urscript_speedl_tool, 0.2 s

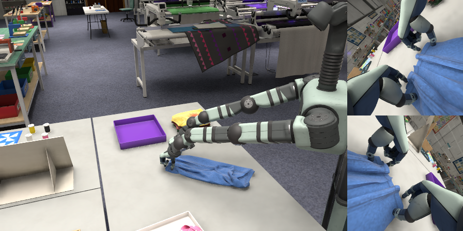R -14 876 1339, 0 100 0, -100 0 -1, 19, tips 13 17 105, 13 62 106, 6 37 62, -8 34 56. L -48 877 1226, 0 100 -1, 75 -1 -66, 19, tips 12 -17 105, 13 -62 105, 6 -37 62, -8 -34 56. Base. Camera 893, -1 44 90, 100 3 0

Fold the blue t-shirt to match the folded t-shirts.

speedl(in_tool([0.007, -0.009, 0.013, 0.00, 0.00, 0.00]), a=5) # right
rq_move(193) # right
set_thumb([0.000, 0.000, 0.000]) # right
set_index([0.000, 0.000, 0.000]) # right
set_middle([0.000, 0.000, 0.000]) # right
set_ring([0.000, 0.000, 0.000]) # right
speedl(in_tool([-0.001, 0.003, 0.015, 0.00, 0.00, 0.00]), a=5) # left
rq_move(195) # left
set_thumb([0.000, 0.000, 0.000]) # left
set_index([0.000, 0.000, 0.000]) # left
set_middle([0.000, 0.000, 0.000]) # left
set_ring([0.000, 0.000, 0.000]) # left
set_base([0.000, 0.000, 0.00])
